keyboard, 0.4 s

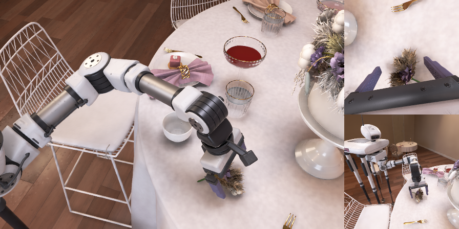R 152 666 387, 36 93 -7, -54 14 -83, 110. Camera 715, 0 75 66, 100 -1 0

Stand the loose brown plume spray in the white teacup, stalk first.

> d5 f11 s1
